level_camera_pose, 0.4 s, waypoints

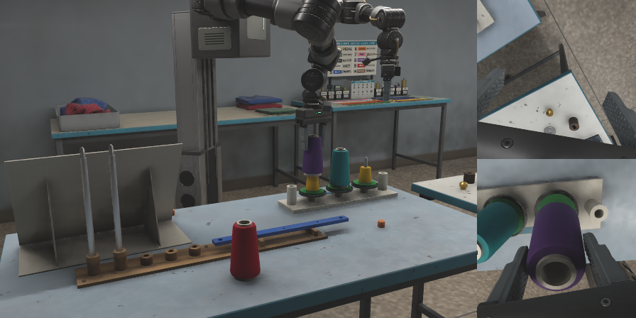R 233 282 1425, 0 100 0, -86 0 -51, 58. L 571 162 1764, 0 100 0, 35 0 94, 110. Camera 485, 0 22 98, 100 2 0
R558571606500600500414500449058 L643540691500600500535500594110

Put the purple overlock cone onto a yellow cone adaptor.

R558573606500600500414500449052 L643540691500600500534500594110
